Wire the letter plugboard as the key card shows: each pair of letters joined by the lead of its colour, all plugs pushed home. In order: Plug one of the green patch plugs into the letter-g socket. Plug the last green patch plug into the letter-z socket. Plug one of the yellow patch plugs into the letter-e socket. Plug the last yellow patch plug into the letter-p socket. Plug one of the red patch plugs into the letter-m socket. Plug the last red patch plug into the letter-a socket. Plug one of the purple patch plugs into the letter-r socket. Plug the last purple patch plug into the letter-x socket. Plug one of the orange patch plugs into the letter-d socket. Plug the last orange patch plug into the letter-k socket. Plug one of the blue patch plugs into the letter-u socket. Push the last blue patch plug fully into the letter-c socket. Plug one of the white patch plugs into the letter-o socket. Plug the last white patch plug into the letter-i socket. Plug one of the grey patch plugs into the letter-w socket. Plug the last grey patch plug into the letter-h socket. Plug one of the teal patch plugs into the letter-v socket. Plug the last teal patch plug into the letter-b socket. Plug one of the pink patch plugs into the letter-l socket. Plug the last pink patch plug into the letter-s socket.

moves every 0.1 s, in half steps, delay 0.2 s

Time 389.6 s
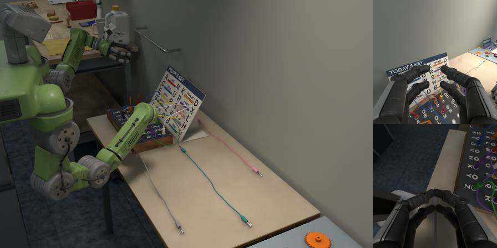C529 R435732639457582537565500576000t518494646i518504646m482509647r482493646e422708560 L435669726594531485484500401021t518518647i518482647m482481646r482519647e364675664

R480458576483462466500e493404603
R483460579484462463500e486404601 Le501504504
R483460579488462462500e480420601
R487464578492464463500e474440596
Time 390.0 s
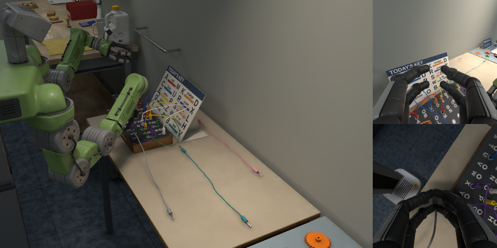C529 R431723658475596510537501593000t518494646i518504646m482509647r482493646e421687583 L435669726594531485484500401021t518518647i518482647m482481646r482519647e364675663

R492462580496462461500e468440586 Le500494500
R495468577498462461500e467452575
R498474572501462462500
R500486567502460461500
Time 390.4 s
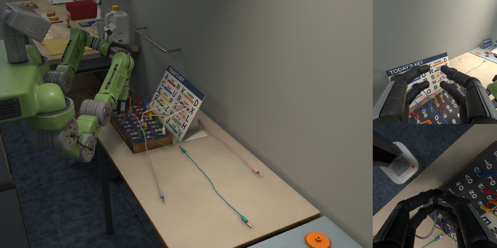C529 R430716673497600499513501599000t518494646i518504646m482509647r482493646e415673601 L435669726594531485484500401021t518518647i518482647m482481646r482519647e364676663

R503492562507460462500
R504510547508466466500
R506524532509470470500
R505532517508478479500 Le500492500
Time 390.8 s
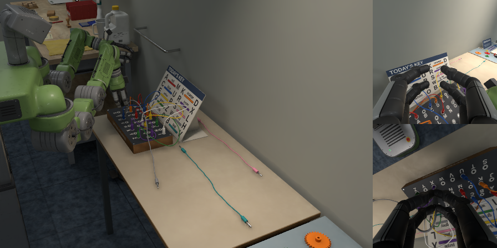C529 R431713687524597502485501599000t518494646i518504646m482509647r482493646e408670610 L435669726594531485484500401021t518518647i518482647m482481646r482519647e364676664

R504534505507486487500
R504520499
R501510497503498497500
hold
